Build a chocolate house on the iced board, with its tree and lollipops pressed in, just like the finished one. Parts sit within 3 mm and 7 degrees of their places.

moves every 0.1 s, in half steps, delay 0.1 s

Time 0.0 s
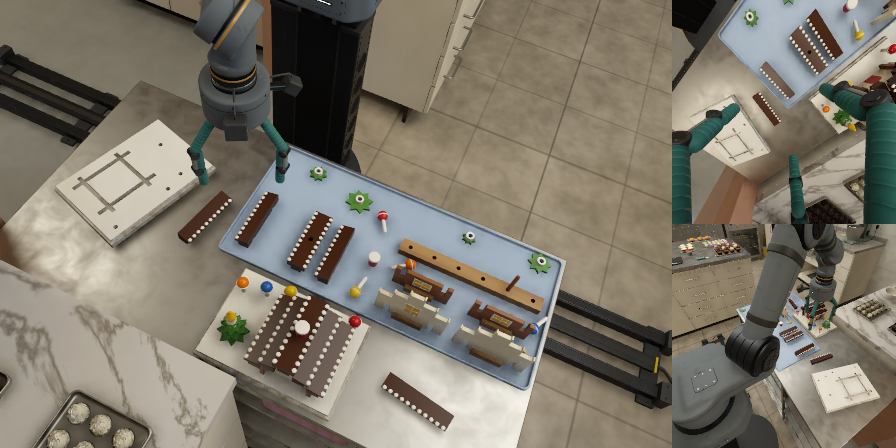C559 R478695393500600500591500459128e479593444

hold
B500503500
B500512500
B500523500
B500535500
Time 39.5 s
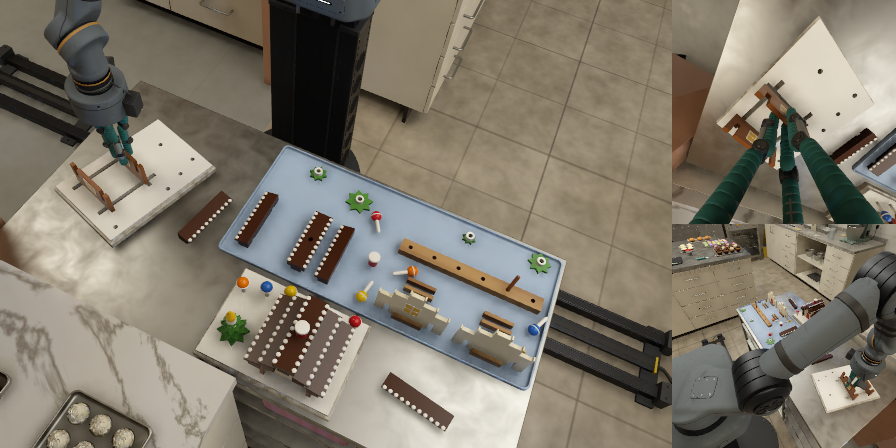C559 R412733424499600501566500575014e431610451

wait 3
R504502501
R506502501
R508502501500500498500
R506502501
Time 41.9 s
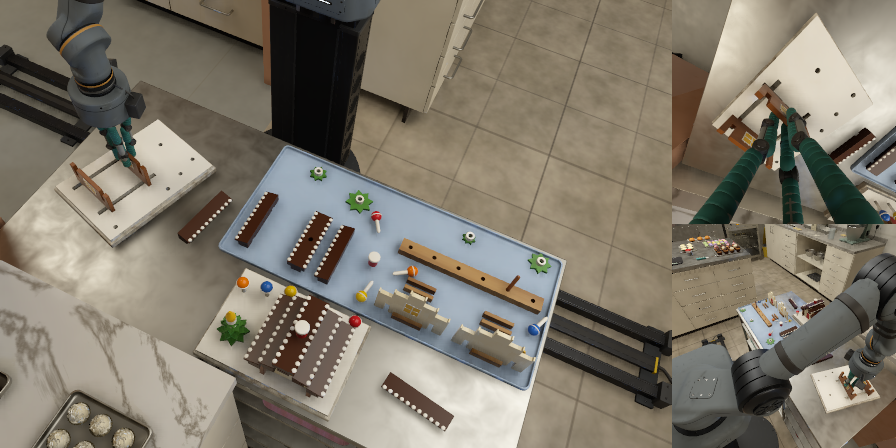C559 R414734424501600500566500575014e430611451

hold
R500504498
hold
hold
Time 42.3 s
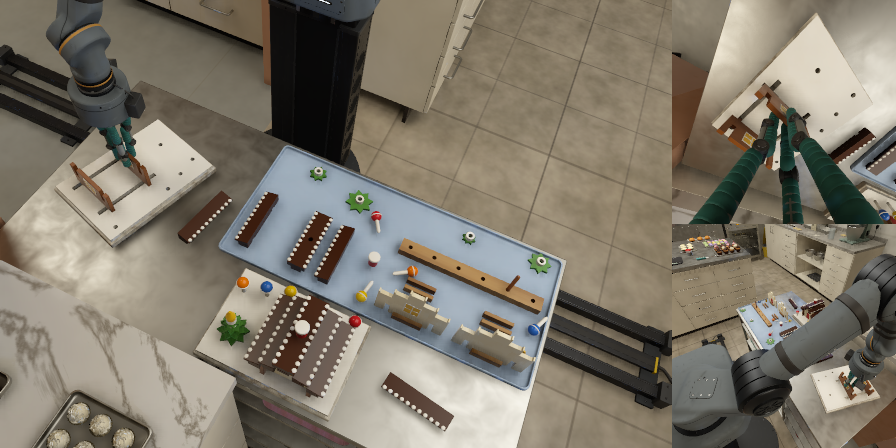C559 R414734424501600500566500575014e430611451

hold
hold
R502502498
R502502500
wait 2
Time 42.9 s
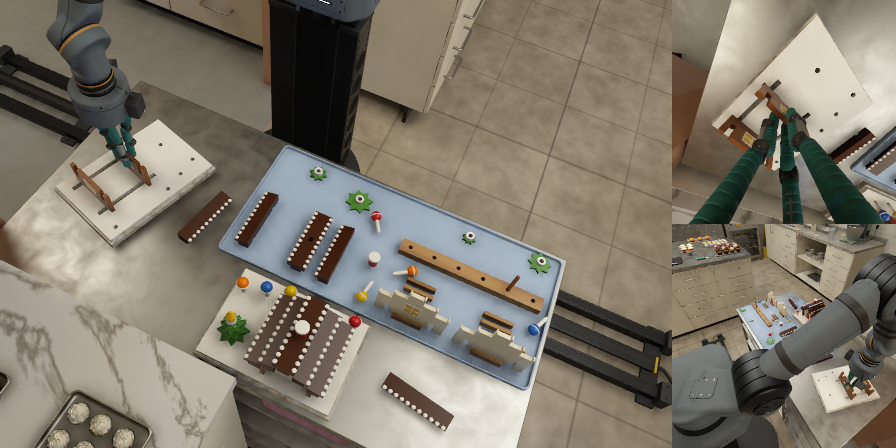C559 R414734424500600500566500575014e430611451

hold
R500504502
R500506502
hold
R502506502
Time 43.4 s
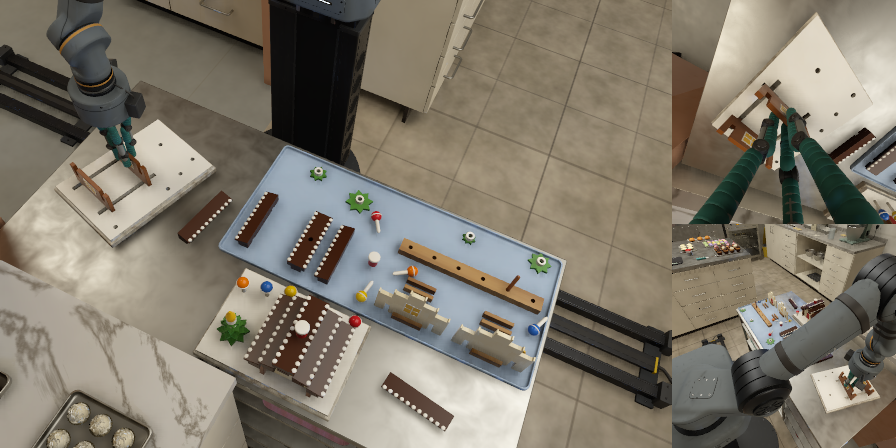C559 R414734424501600499566500575014e430611451

hold
hold
hold
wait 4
R500502500
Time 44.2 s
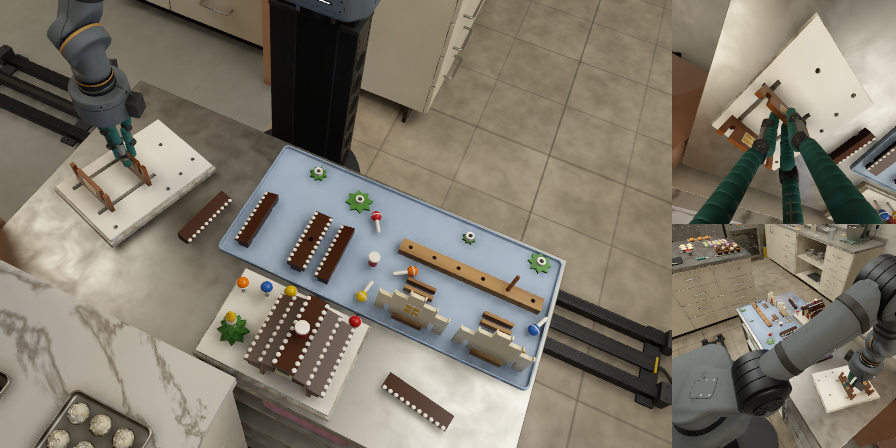C559 R414734424501600499566500575014e430611451

R500498502
R500496500504500503500
R500496500
R500496500502500502500
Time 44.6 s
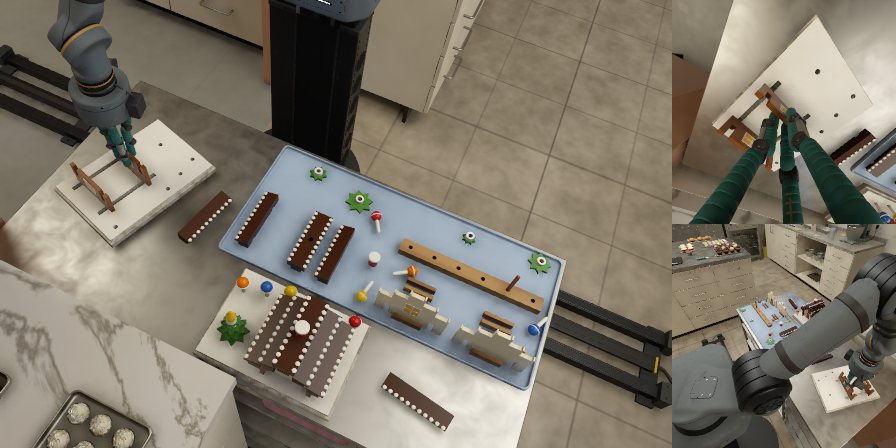C559 R414734424499600501566500575014e431611450

hold
hold
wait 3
R502500498
hold
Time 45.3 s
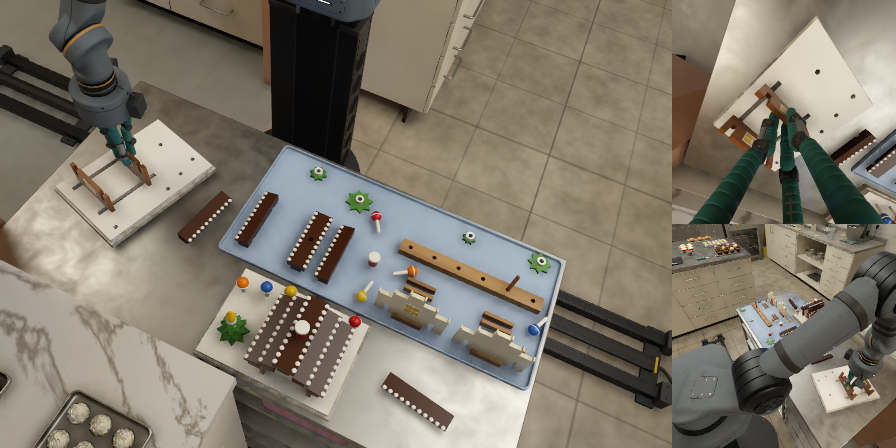C559 R414734424499600501566500575014e431610450

hold
R502500500
hold
R500500500
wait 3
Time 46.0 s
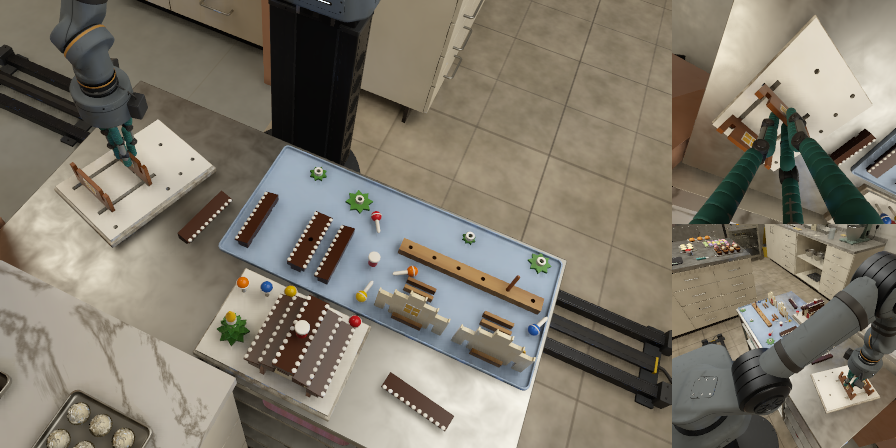C559 R414734424499600501566500575014e432610450

hold
R498500500
hold
R498500500
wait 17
R500500502
hold
R500500500
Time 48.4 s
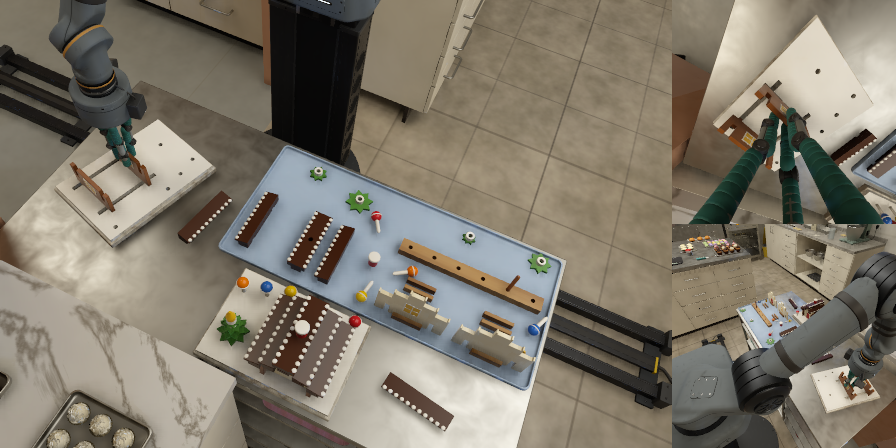C559 R414734424499600501566500575014e431610450

hold
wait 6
R500502500
R500504500
R500504500
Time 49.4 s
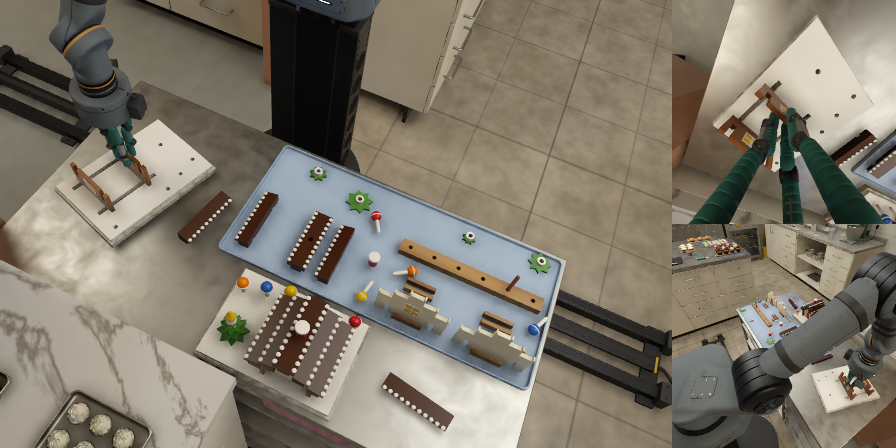C559 R414734424499600501566500575014e431611450

hold
hold
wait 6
R500504500
R500506500
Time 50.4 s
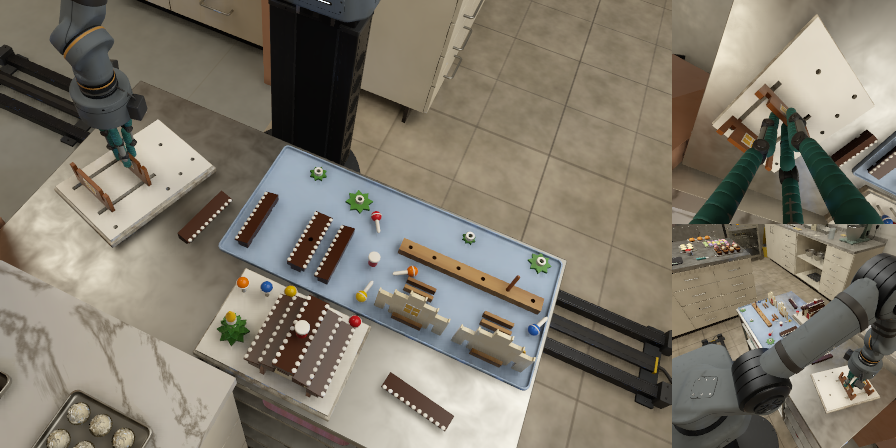C559 R414735424499600501566500575014e431611450

R500506500
R500504500
R500504500
R500504500
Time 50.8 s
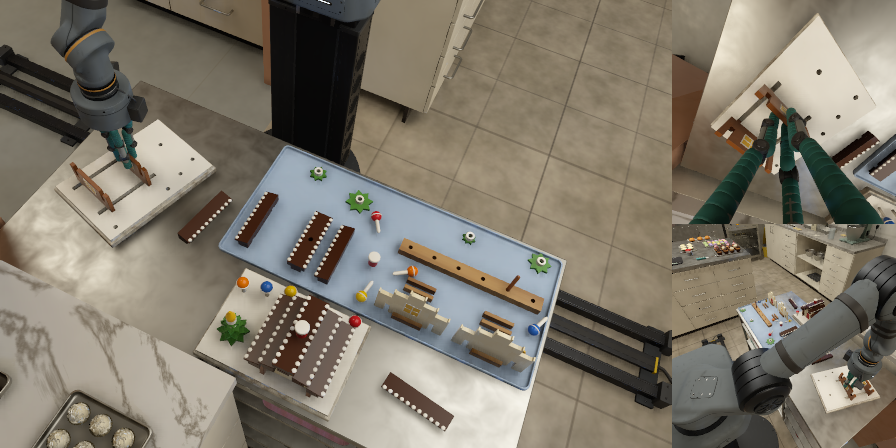C559 R414736424499600501566500575014e431612449

hold
hold
hold
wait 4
R498506500500500498516
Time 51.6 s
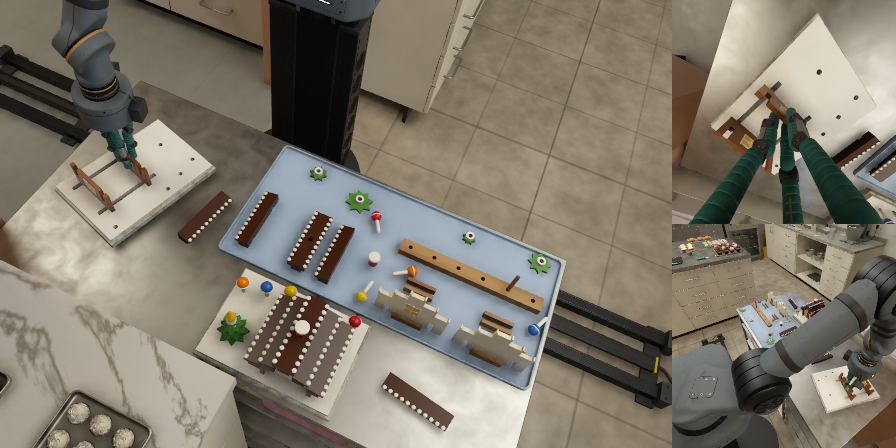C559 R414736424498600502566500575014e431612449

hold
hold
hold
R502498502
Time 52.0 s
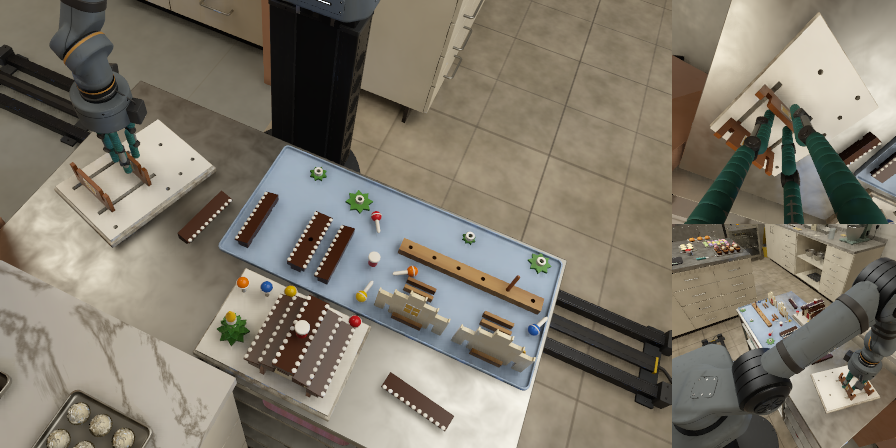C559 R413737424499600502566499575030e431613449

hold
hold
hold
R500490500
R500478500
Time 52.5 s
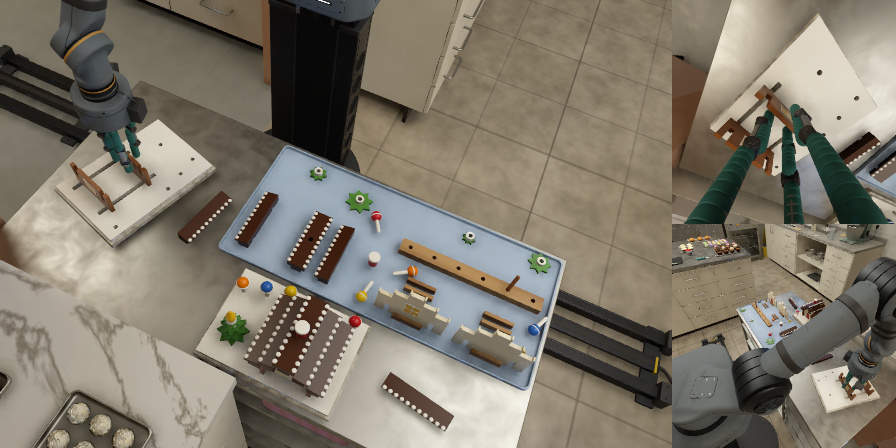C559 R414736424499600502566499575030e431612449

R500456498
R505440497
R520440489500498500500
R538450479500494500500
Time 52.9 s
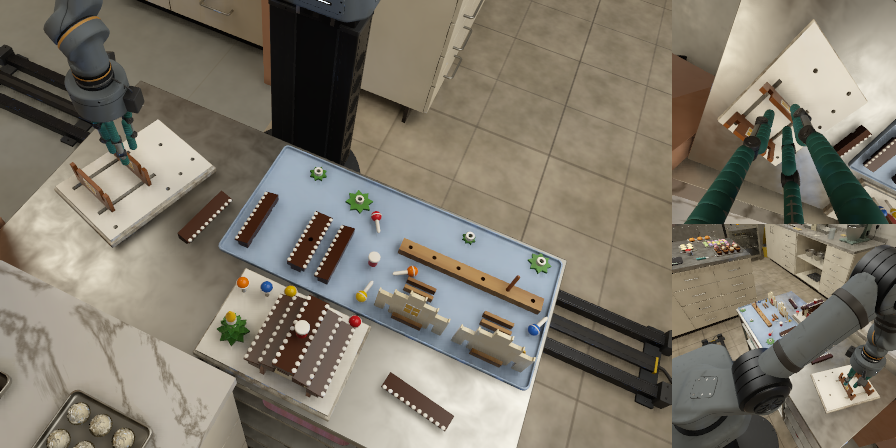C559 R414728424499600501566500575030e433606452

R559468464500492500500
R573484456500492500500
R580494452500490500500
R580494450500490500500
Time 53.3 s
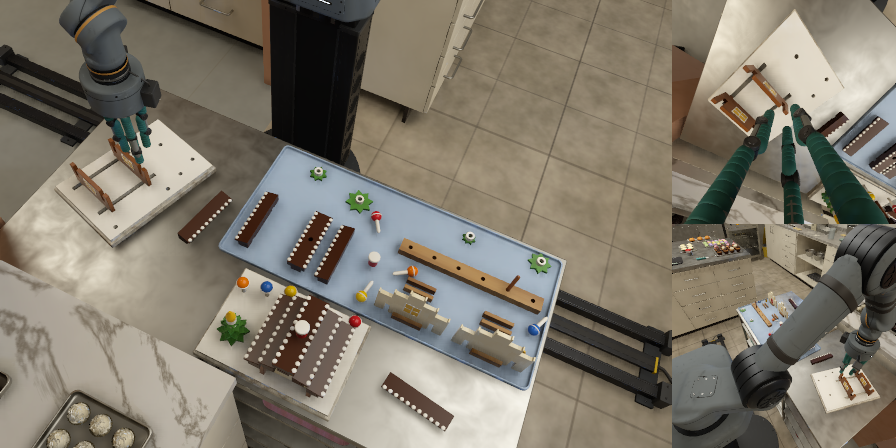C559 R428720416499600501562500579030e445601449

R580492450500490498500
R580492450500492498500
R580494452500492500500
R580494452500490500500
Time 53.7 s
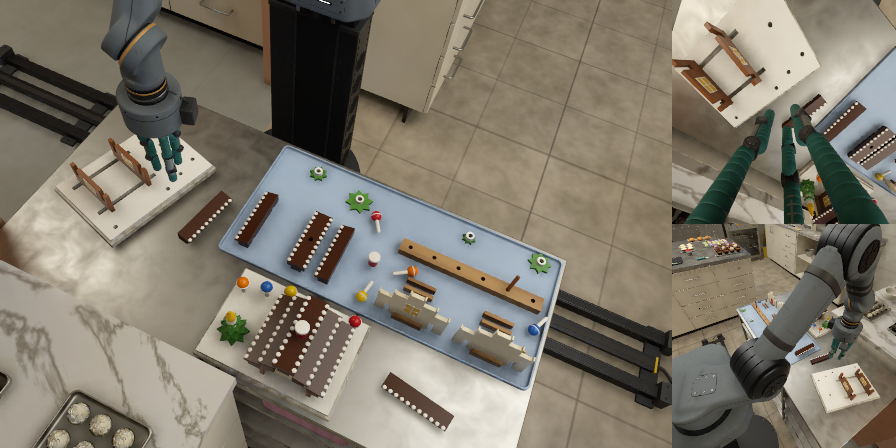C559 R445718405499600501556500583030e457602442

R580494452498490500500
R578494453498490500500
R578494453498490498500
R580494452500490498500
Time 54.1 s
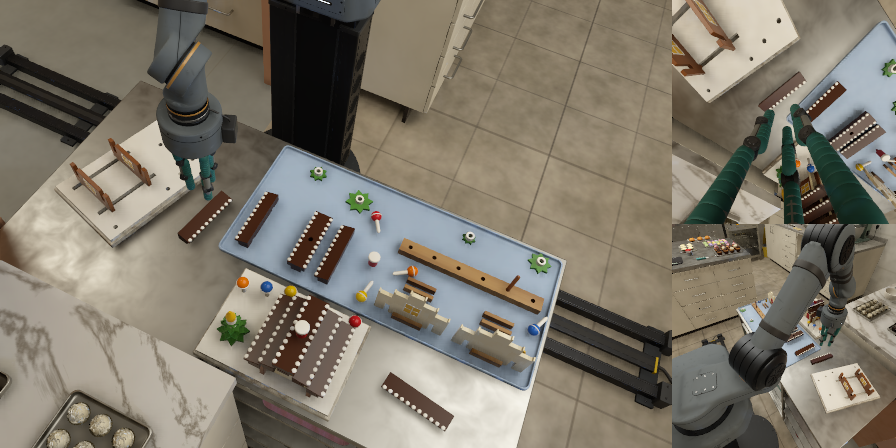C559 R462717395499600501550500587030e469604437

R582492452500490500500
R580492453498492500500
R571492458498492500500
R558494462498492500500
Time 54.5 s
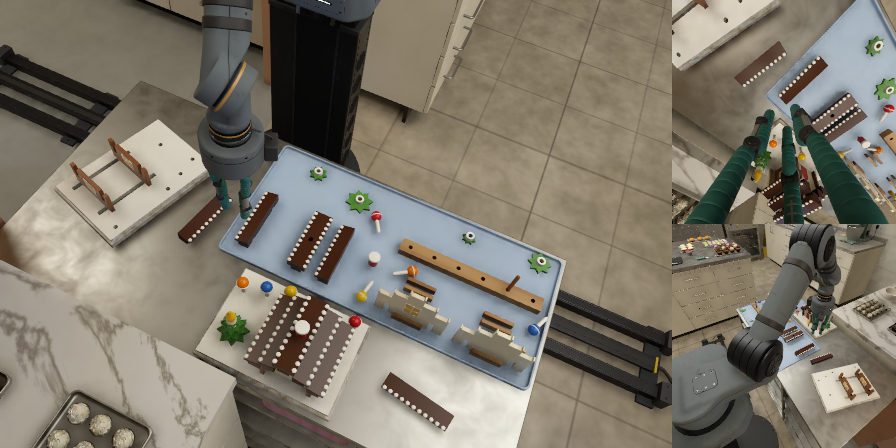C559 R480715384499600500544500590030e480607431

R542496471
R526500482500498500500
R512500492
hold
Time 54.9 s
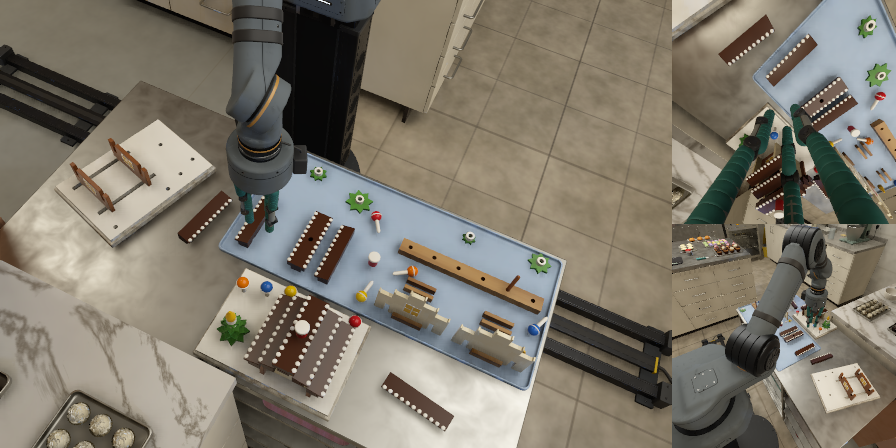C559 R487715379499600500541500591030e484609429

hold
hold
hold
B500503500
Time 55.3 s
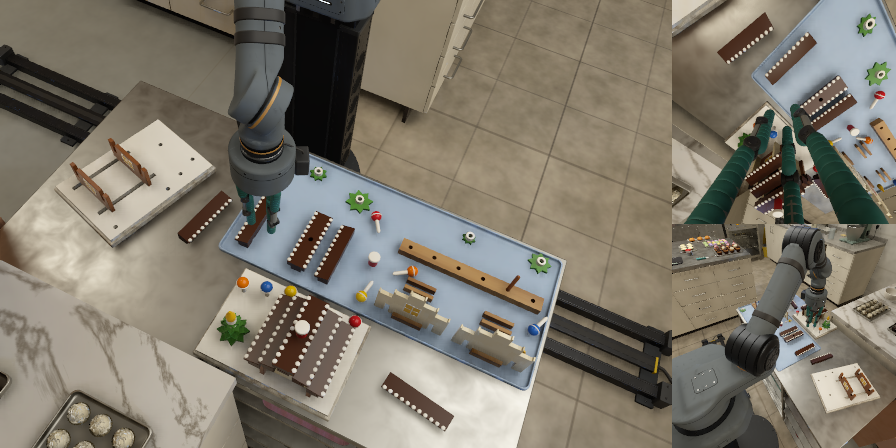C559 R488715379499600500541500591030e485610429

B500511500
B500523500
B501535500
R506502499500498500500 B501545500
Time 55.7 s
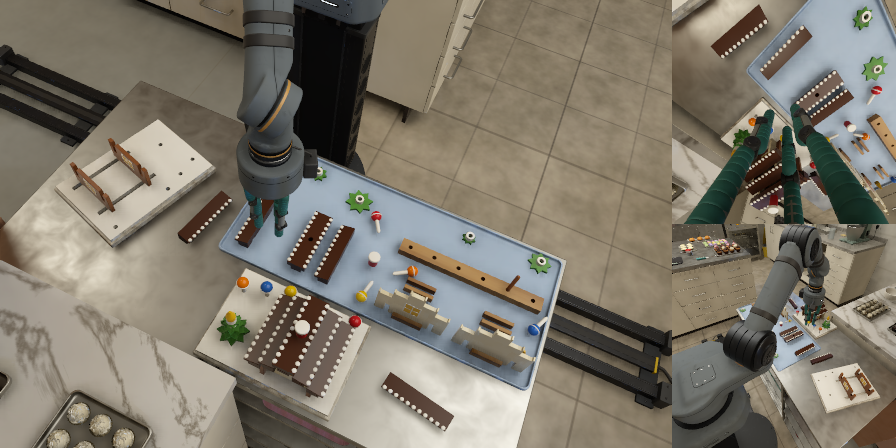C559 R495714375499600500541500591030e492610425

B501553500
R500500500 B501559500
B501563500
B501565500
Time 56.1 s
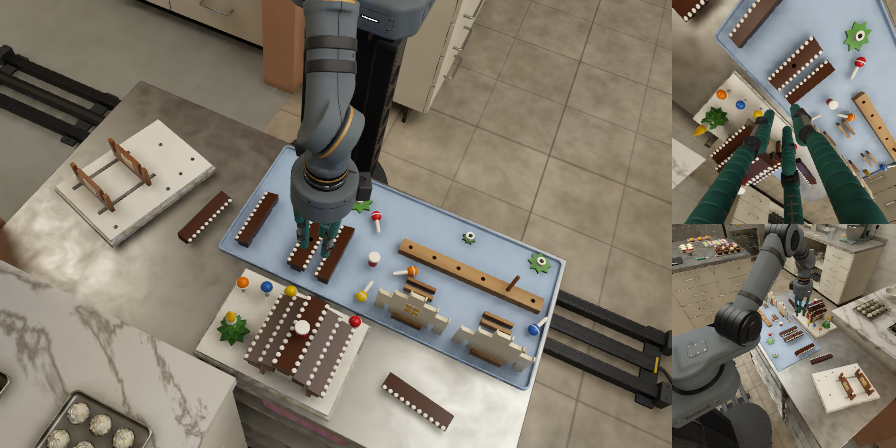C559 R515715366500600500540500592030e509609418

B501565500
B501562500
B501557500
B501550501
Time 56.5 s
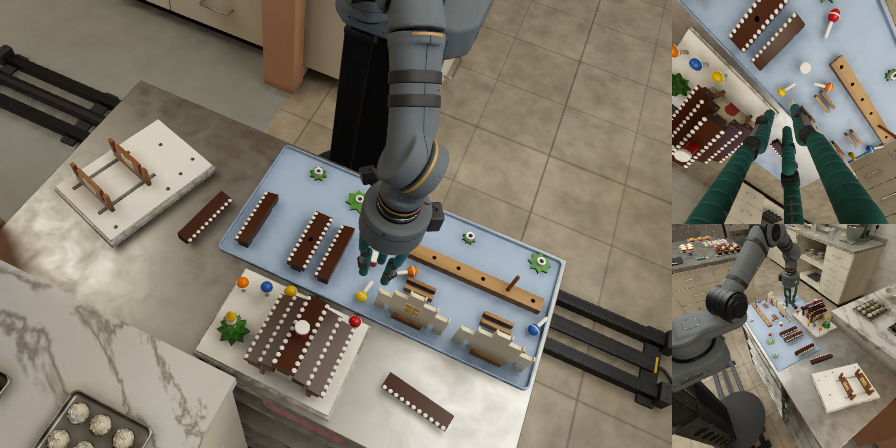C559 R543715354499600500540500592030e540610404

B500542501
B500532500
B501520500
B500509500
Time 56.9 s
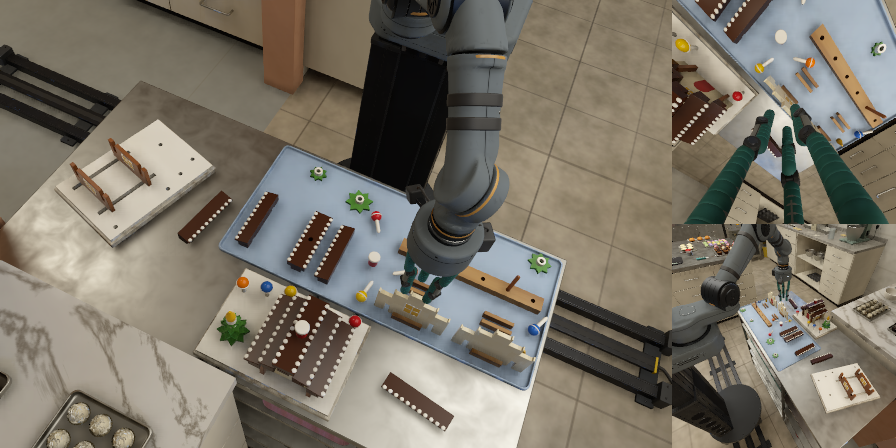C559 R556715348499600500540500592030e552610398

hold
hold
hold
hold
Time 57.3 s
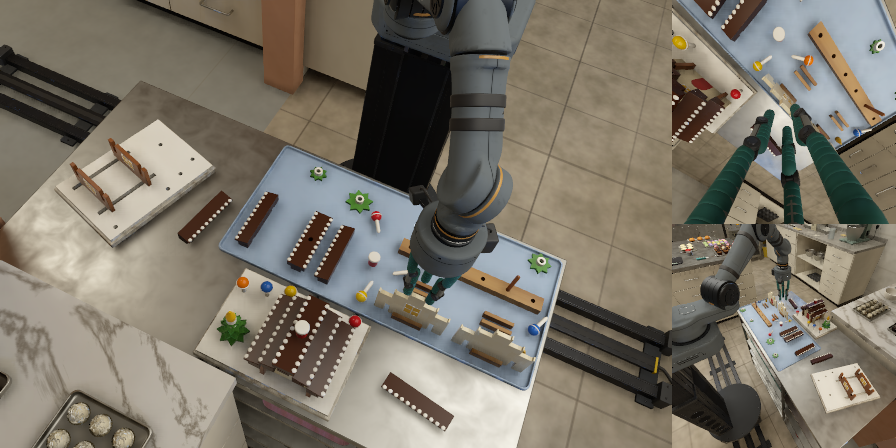C559 R556715348499600500540500592030e553610398

hold
hold
hold
hold
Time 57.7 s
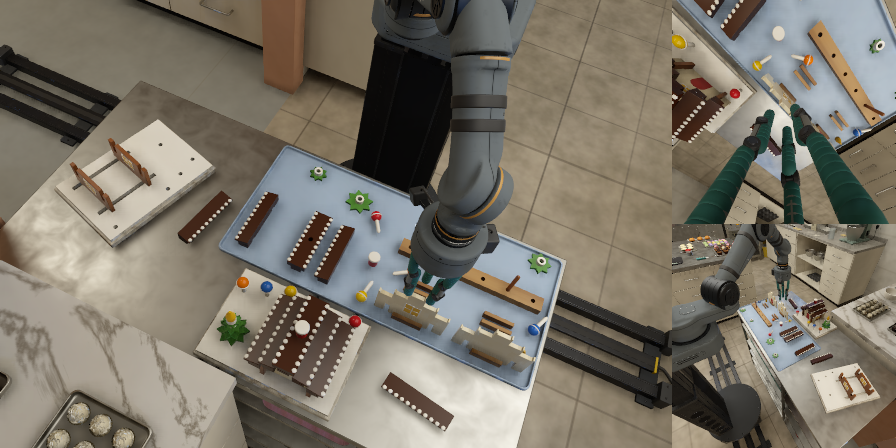C559 R557715348499600500540500592030e553610398

hold
hold
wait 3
R500510500
R500520502
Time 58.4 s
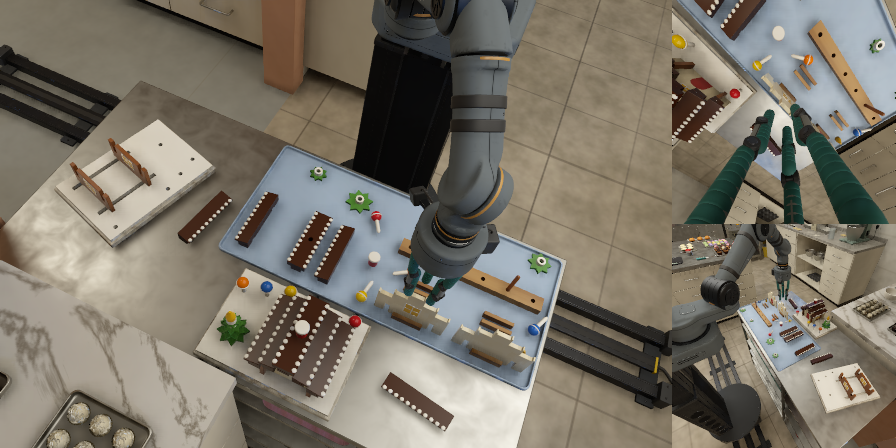C559 R557715347499600500540500592030e554610397

R500532502500502500500
R500538500
R500542500
R502540500
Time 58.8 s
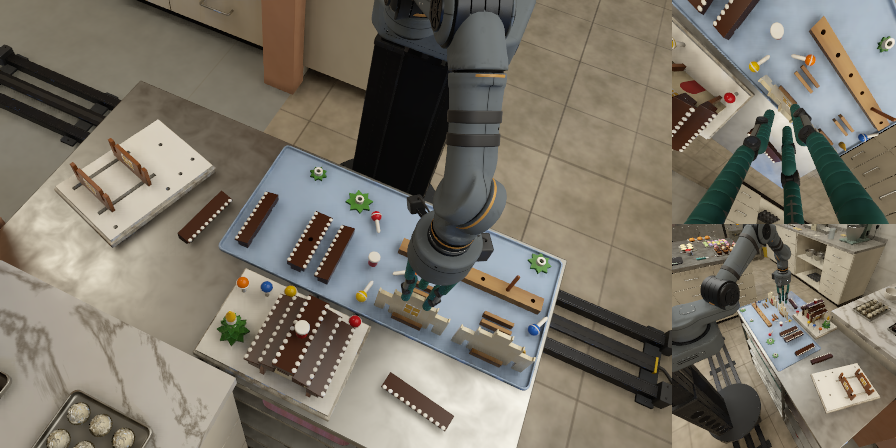C559 R557723348499600500541500591030e554614395

R500534500500502500500
R498526500
R498514500
R500504500
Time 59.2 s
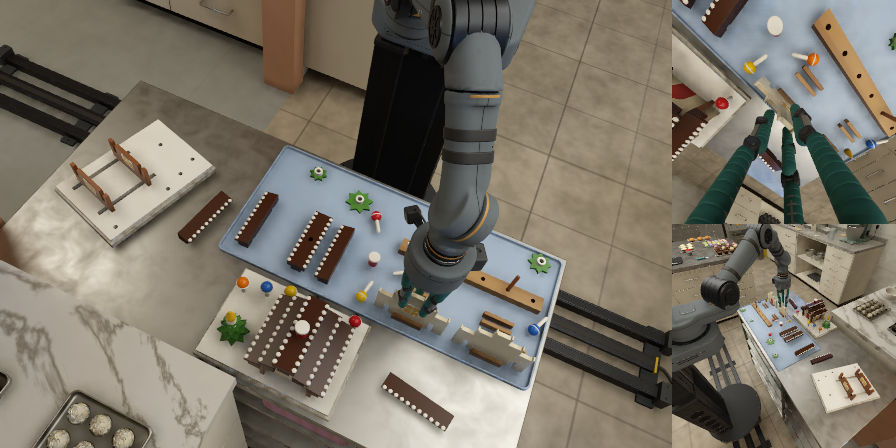C559 R557729348499600500542500591030e554617393

hold
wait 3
R498500502
hold
hold
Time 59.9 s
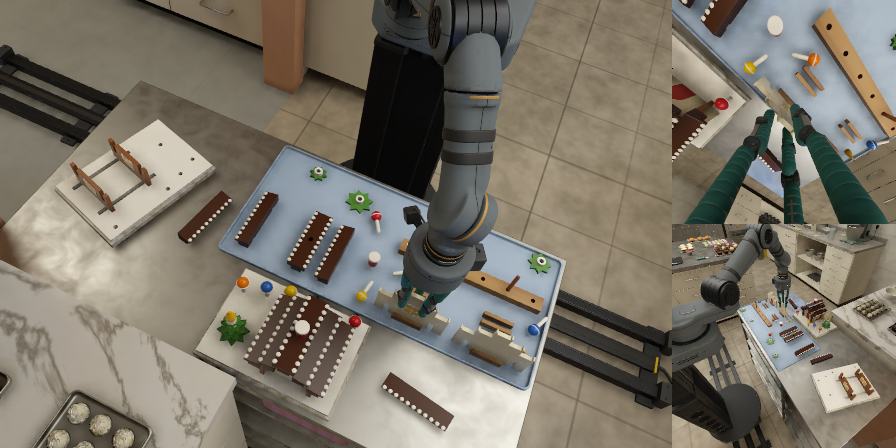C559 R557729348499600500542500591030e554617393

hold
R500500500500500500479
hold
hold
hold
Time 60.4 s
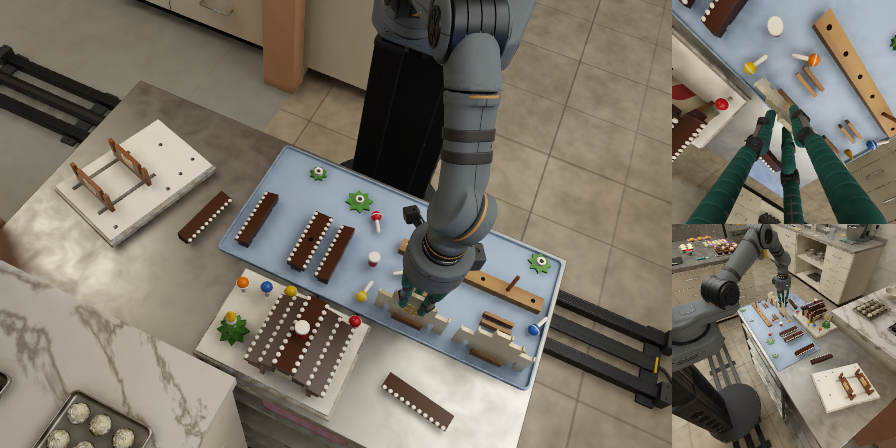C559 R557729348499600500542500591019e554617393

hold
hold
hold
R500500500500500500494
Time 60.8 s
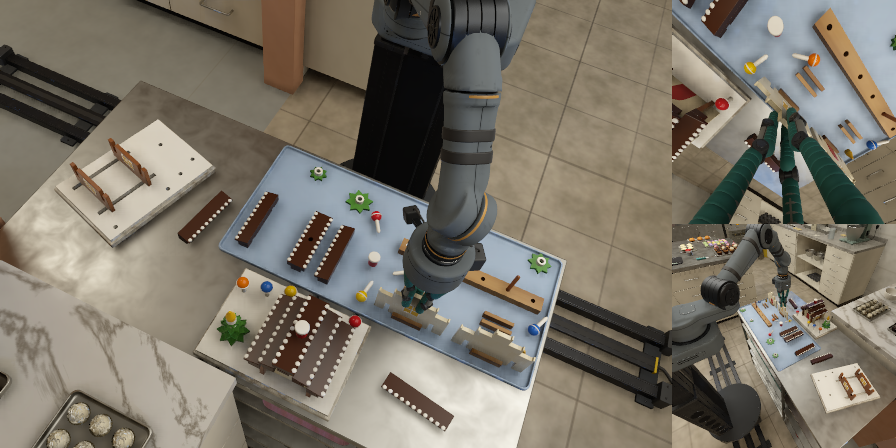C559 R557729348499600500542500591015e554617393

hold
hold
hold
hold
hold
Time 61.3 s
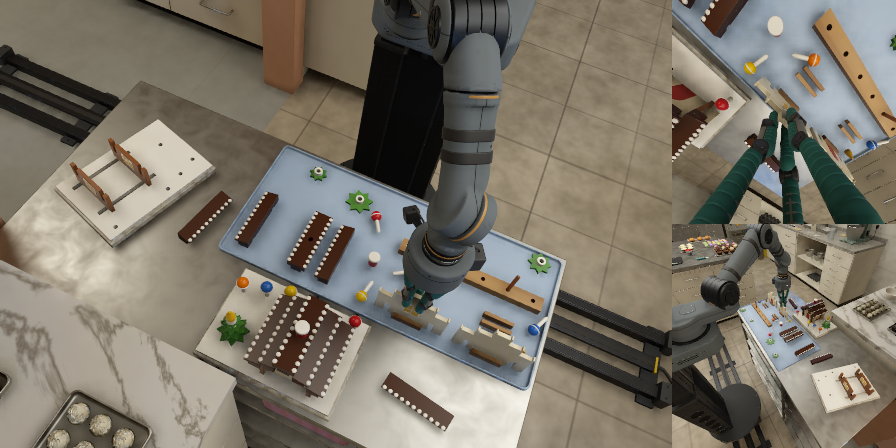C559 R557729348499600500542500591015e554617393

hold
hold
hold
hold
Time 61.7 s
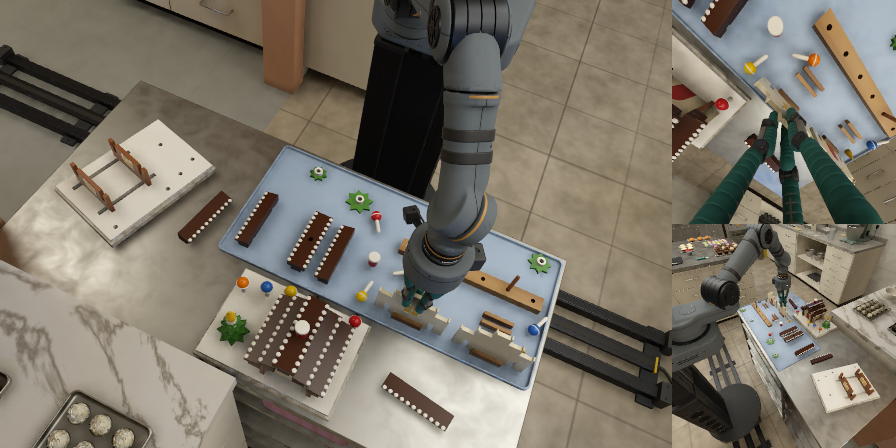C559 R557729348499600500542500591015e554617393

hold
hold
hold
hold
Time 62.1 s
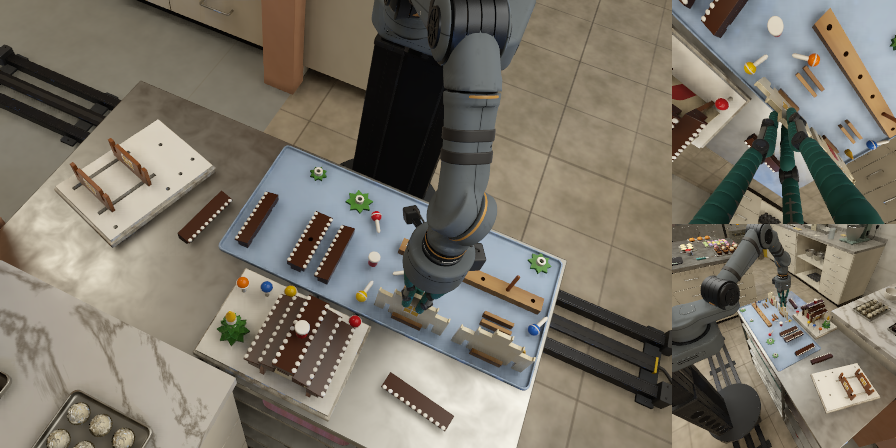C559 R557729348499600500542500591015e554617393

hold
hold
hold
hold
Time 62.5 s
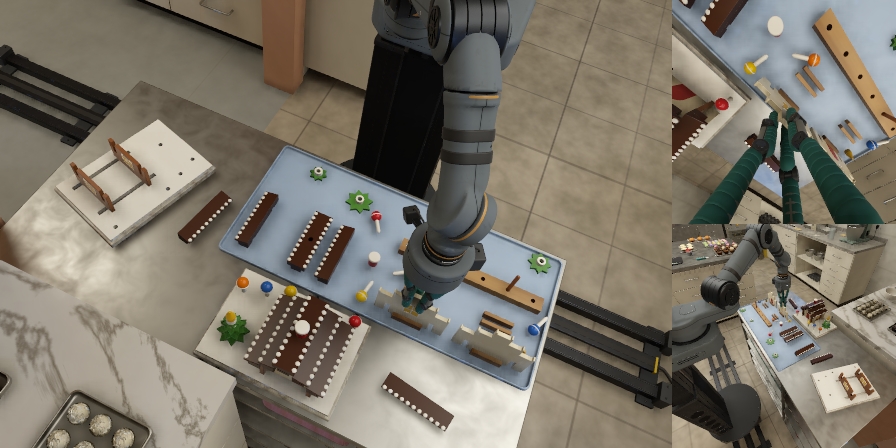C559 R557729348499600500542500591015e554617393

hold
hold
hold
hold
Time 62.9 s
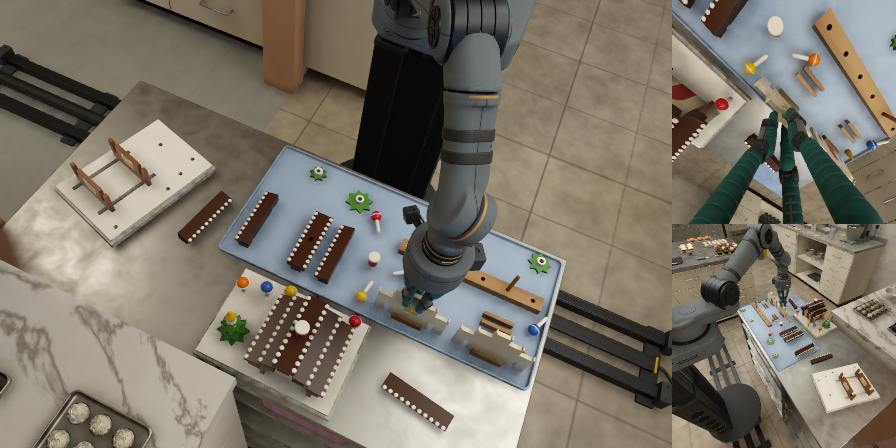C559 R557729348499600500542500591015e554617393

hold
hold
hold
hold
hold
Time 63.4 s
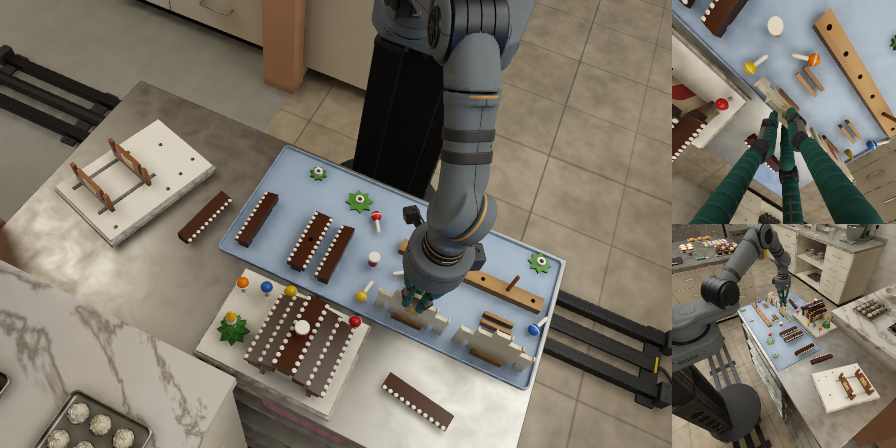C559 R557729348499600500542500591015e554617393

hold
hold
hold
hold
hold
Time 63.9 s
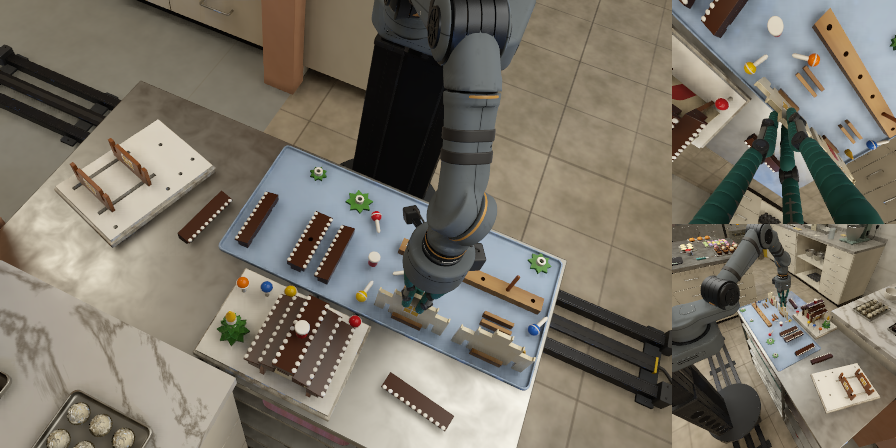C559 R557729348499600500542500591015e554617393

hold
hold
hold
hold
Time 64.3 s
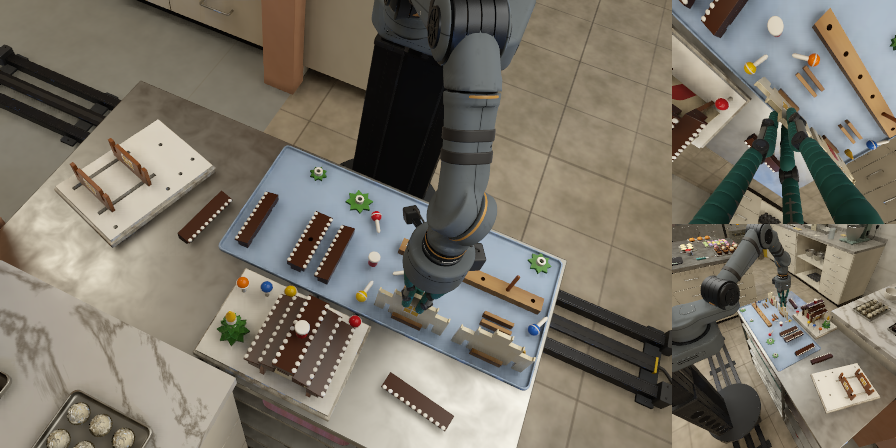C559 R557729348499600500542500591015e554617393

hold
hold
hold
hold
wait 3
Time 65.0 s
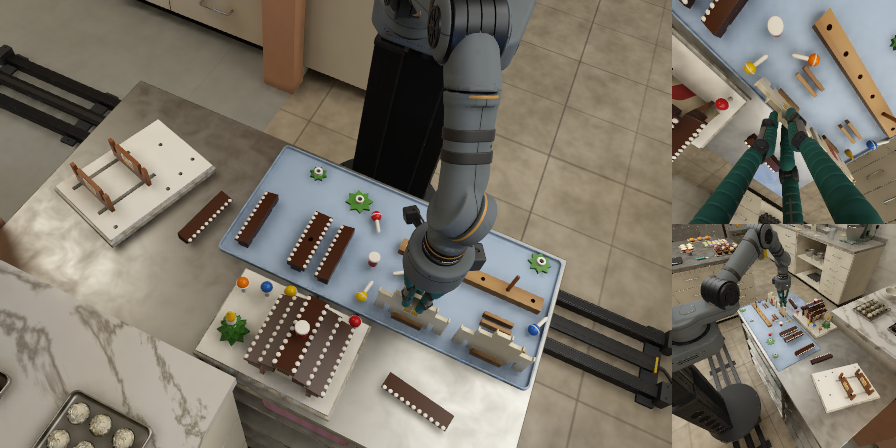C559 R557729348499600500542500591015e554617393

hold
R500490500
R500480500
R500462502
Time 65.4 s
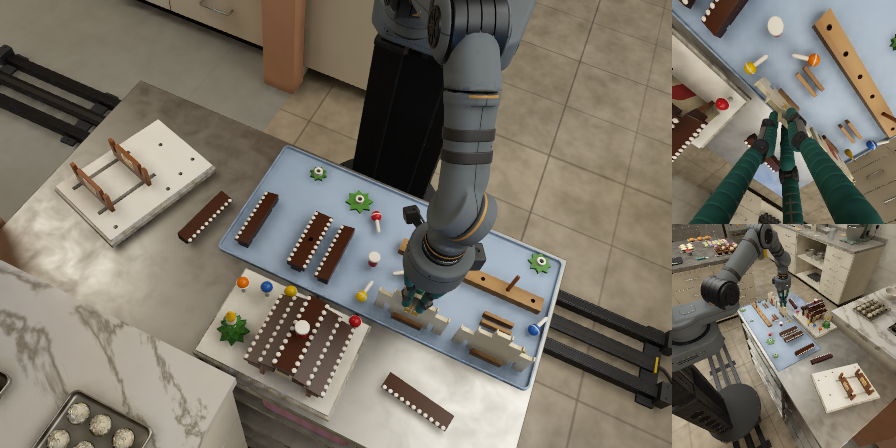C559 R557728348499600500542500591015e554617393

R500448502
R502440502
R502440502
R500442500
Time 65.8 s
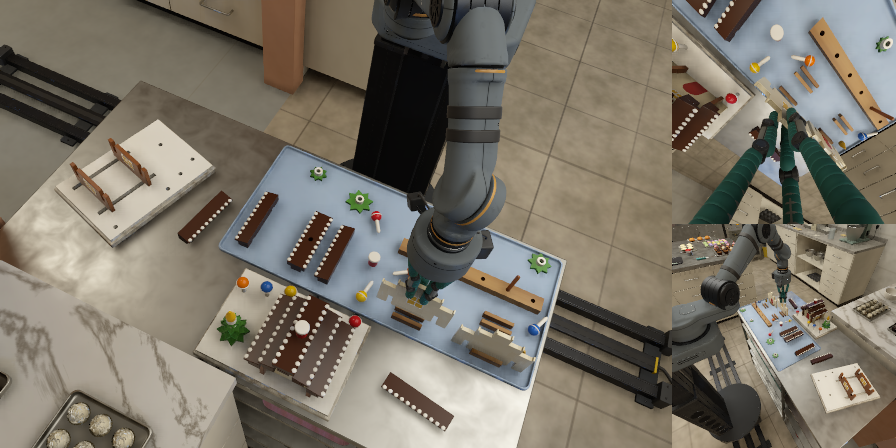C559 R557718348499600500541501591015e553611397

R498446500
R500458498
R502472498
R502488500
